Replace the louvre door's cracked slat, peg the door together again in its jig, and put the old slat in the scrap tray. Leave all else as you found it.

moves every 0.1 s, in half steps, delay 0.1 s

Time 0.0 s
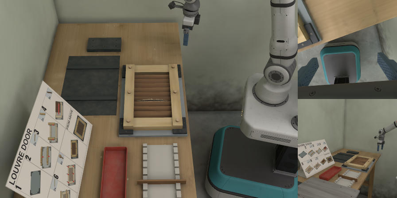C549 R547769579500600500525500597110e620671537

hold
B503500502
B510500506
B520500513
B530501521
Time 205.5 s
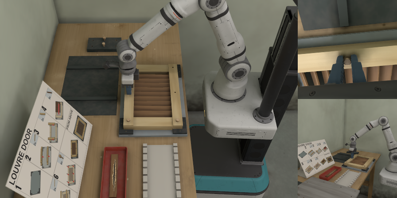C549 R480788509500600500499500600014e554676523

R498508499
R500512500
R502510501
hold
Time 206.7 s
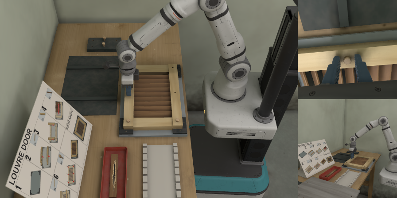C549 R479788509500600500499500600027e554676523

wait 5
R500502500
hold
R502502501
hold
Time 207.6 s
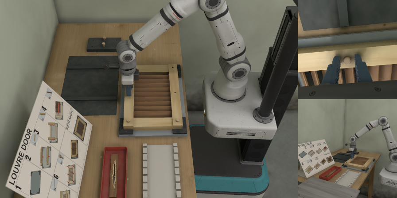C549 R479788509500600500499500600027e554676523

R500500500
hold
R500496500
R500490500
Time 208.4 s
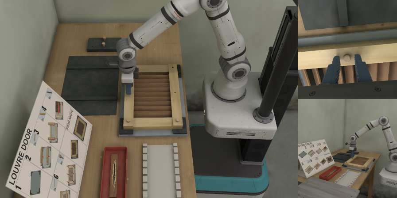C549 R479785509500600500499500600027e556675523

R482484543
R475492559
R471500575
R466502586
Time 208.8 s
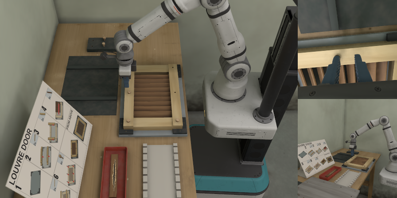C549 R476781517500600500499500600027e556675526

R462502591
R460502593
R459502594
R462502599
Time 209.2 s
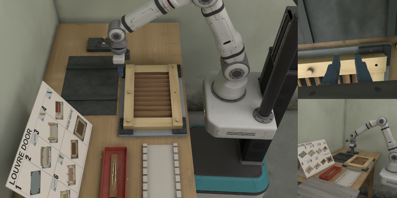C549 R469781534500600500499500600027e550678532

R464502600
R465504596
R463502594
R463500596
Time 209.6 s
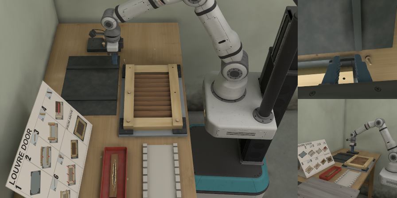C549 R461782554500600500499500600027e543682540

R462498597
R461498595
R463500589
R467500582
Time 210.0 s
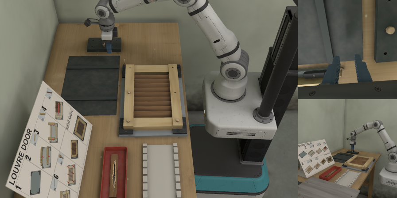C549 R453782573500600500499500600027e536688548

R469500572
R472502563
R478506550
R483510537
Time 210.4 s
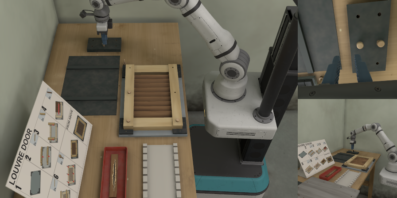C549 R447782588500600500499500600027e529695556

R489514524
R494520515
R498522508
R499520502
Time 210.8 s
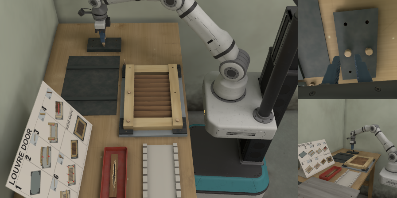C549 R444785594500600500499500600027e526700559

R500514500
hold
hold
hold
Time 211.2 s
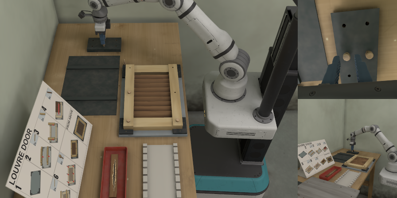C549 R444788594500600500499500600027e525701560

R500506500
R502512501
R502518499
R501518498
R501520498
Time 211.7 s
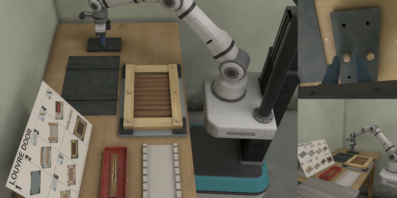C549 R444790594500600500499500600027e525701560

R501518498
hold
R500502500
hold
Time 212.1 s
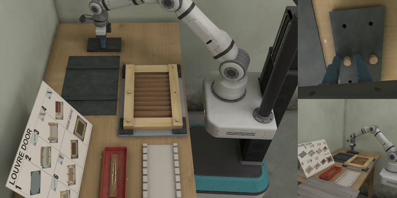C549 R445793594500600500499500600027e524702560

hold
R500500500500500500474
R500498500
hold
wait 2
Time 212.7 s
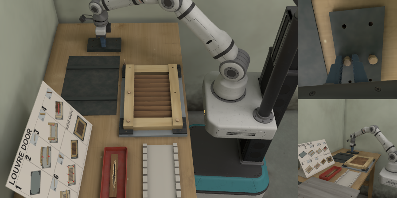C549 R444793594500600500499500600015e524702560

hold
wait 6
R500494500
R498486499
R498476499
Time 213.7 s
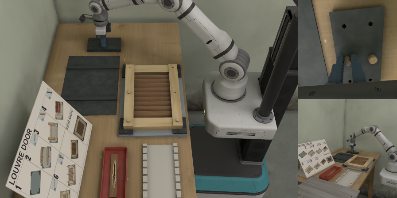C549 R444793594500600500499500600014e524702560

R500470500
R500464500
R502458501
R502452499
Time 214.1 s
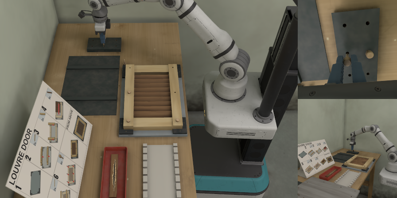C549 R444786594500600500499500600014e526700560

R505450495
R521458479
R538474461
R558488441
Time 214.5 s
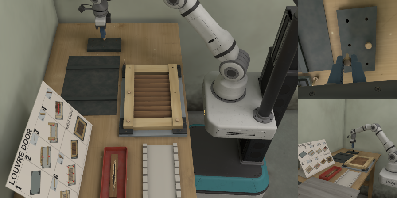C549 R447778592500600500499500600014e529696558

R568494434
R572498427
R571498424
R574500423
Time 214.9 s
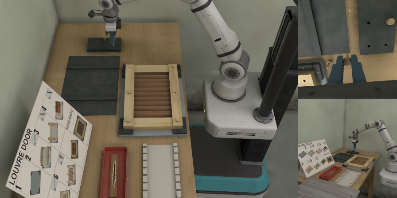C549 R460777578499600501499499600014e540685550

R575500424
R577500424
R576500428
R574498429
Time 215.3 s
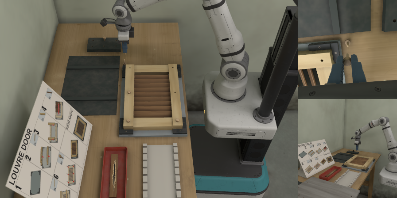C549 R475777563499600501499499600014e553677542

R571494433
R572494429
R574496423
R574496421
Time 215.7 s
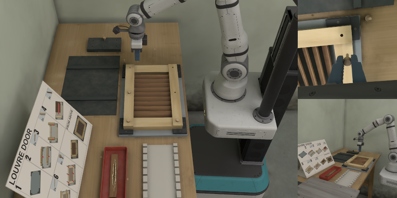C549 R490776549500600501499499600014e567671536

R574494423
R573492425
R573494425
R575500425
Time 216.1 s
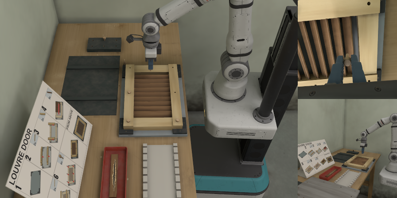C549 R505775533499600501499499600014e582668531

R574506427
R568504434
R558498440
R552496448
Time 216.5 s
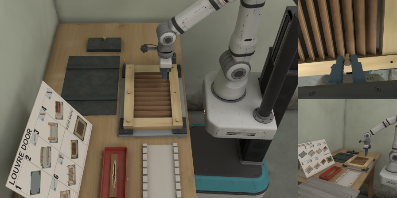C549 R519776519499600501499499600014e595667531

R546496455
R534502466
R522508475
R511514484
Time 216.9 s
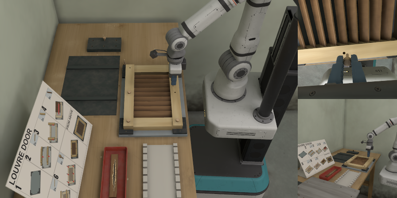C549 R528776511500600501499499600014e603668533

R507518491
R505518497
R502516499
hold
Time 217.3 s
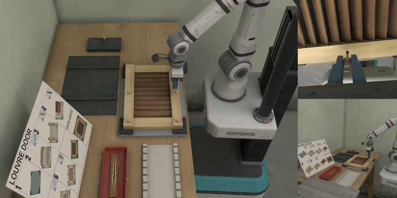C549 R529779509500600500499500600014e601668533

R500504500
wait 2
R500502500499500502500
R502504501
R502506501501500502500
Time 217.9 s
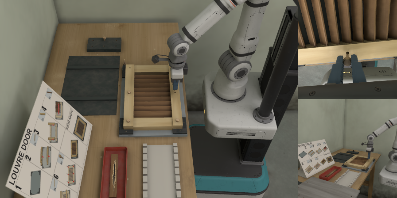C549 R529780509500600500499500600014e601668533

R502506501501500502500
R500506500501500502500
R500506500501500502500
hold
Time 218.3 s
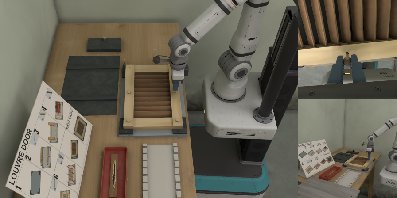C549 R529782509498600501499499600014e601668533

hold
hold
R500502500
R500504500
R500506500
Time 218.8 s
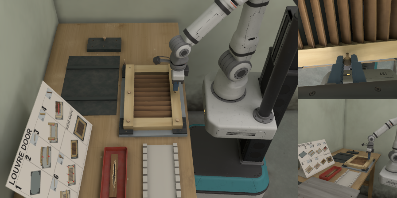C549 R529782509497600501499499600014e601668533

R498506499
R500508500
R500508500
R502510501
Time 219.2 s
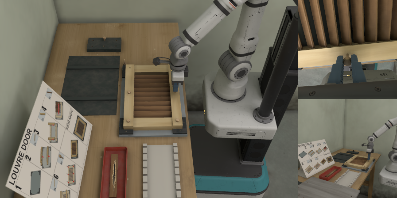C549 R529784509497600501499499600014e600667533

R500510500
hold
hold
R500500500499500502500
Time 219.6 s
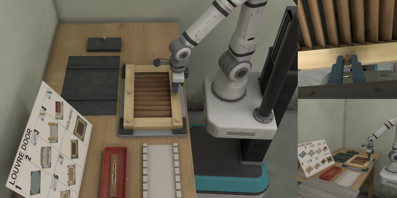C549 R530785509498600501499499600014e598667532

hold
hold
R498504501
R498508501
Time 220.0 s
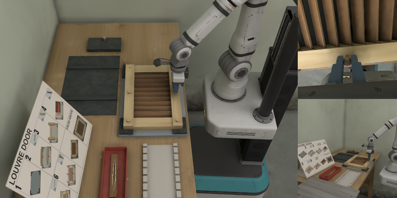C549 R530785509497600501499499600014e599667532

R498510501
R499512502
R499512502
R499514502
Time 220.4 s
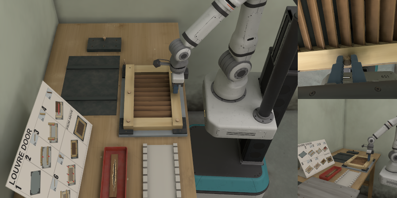C549 R530787509497600501499499600014e597667532

R498514499
R498514499
hold
hold
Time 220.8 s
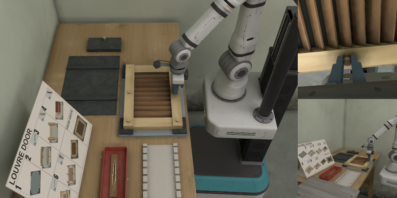C549 R529788509497600501499499600014e596667531

hold
R500504500500500500514
R499500502500500500509
R500494500499500498500
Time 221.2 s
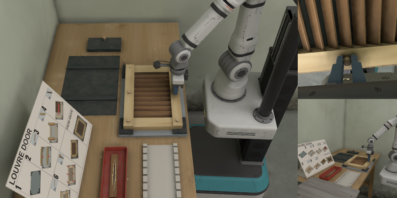C549 R529788509497600501499499600018e596667531

R500488500497500495500
R500490500
hold
R501498498501500498500
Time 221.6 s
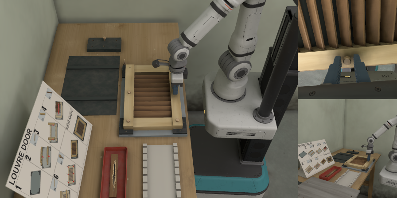C549 R529787509499600500499500600023e596667531

hold
hold
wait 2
R499500502
R499500502500500500478
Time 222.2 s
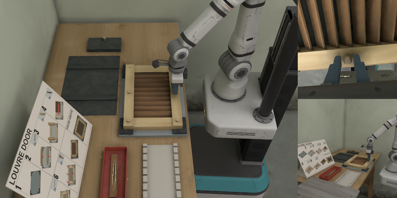C549 R529787509500600500499500600023e596667531

hold
hold
hold
hold
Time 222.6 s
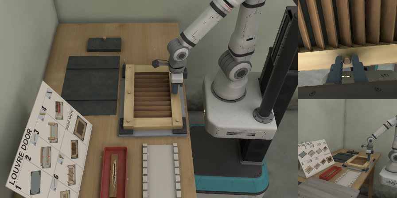C549 R529787509500600500499500600015e596667531

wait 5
R500504500
R500508500
R500512500
R500514500
R500514500
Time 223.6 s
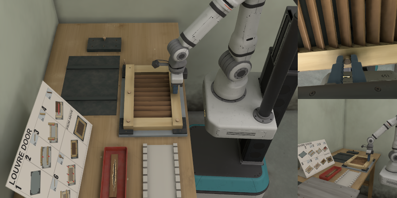C549 R529787509500600500499500600014e595667531

R498514501
R498516501
R498516501
R498518501
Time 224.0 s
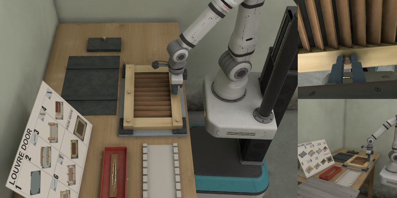C549 R529788509500600500499500600014e594667531

R498520501
hold
R499516502
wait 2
R499512502
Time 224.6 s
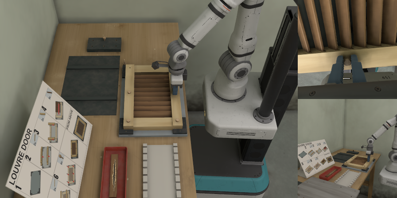C549 R529789509500600500499500600014e594667531

R498508499
R500502500
R500498500
hold
R500496500
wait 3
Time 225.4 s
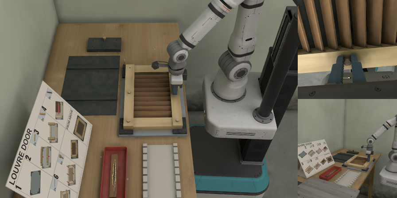C549 R529789509500600500499500600014e594667531

hold
R500496500
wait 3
R500496500500500500514
R500496500500500500513
hold
hold
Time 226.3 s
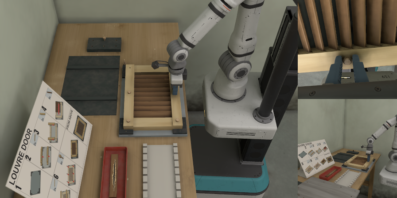C549 R529788509500600500499500600023e594667531

hold
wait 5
R502502501
hold
R500502500
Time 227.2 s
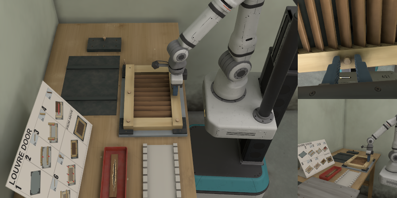C549 R529788509500600500499500600027e595667531

hold
hold
hold
R500494500
R500486500
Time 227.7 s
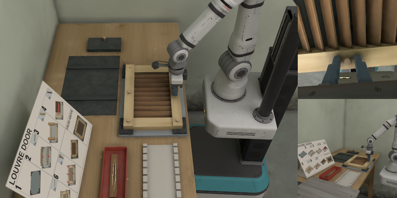C549 R529789509500600500499500600027e594667531

R499474502
R497468503
R487472515
R473480528
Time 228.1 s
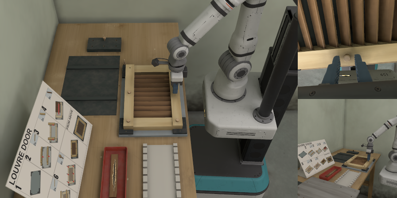C549 R529784510500600500499500600027e598667532

R458490544
R449498556
R439500568
R433500575
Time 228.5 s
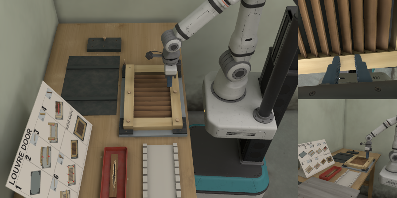C549 R522781518500600500499500600027e595667531

R428500579
R427500581
R429500582
R430502578
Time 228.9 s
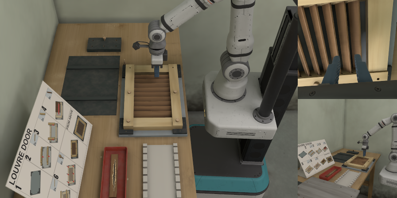C549 R508781533500600500500500600027e582668531

R430502578
R432502579
R434500581
R434498581
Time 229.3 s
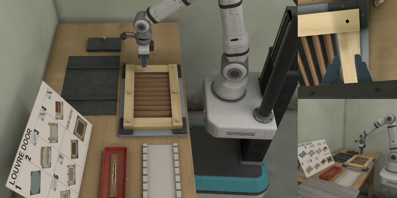C549 R494782549500600500499500600027e569671535

R432498581
R431498582
R431498582
R429498582
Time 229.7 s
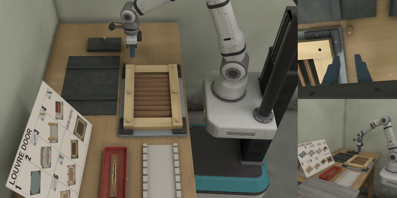C549 R480781565500600500499500600027e557675542

R428500579
R428502579
R430506578
R433506577
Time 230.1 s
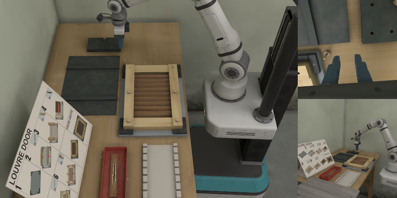C549 R466781581500600500499500600027e544683551

R434504573
R437500568
R448498560
R457500550
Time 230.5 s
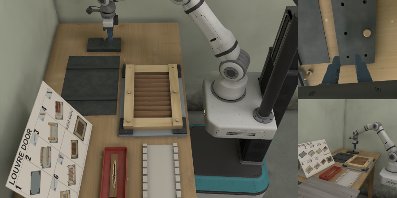C549 R453782596500600500499500600027e532694559

R468506539
R478512527
R487518517
R493520510
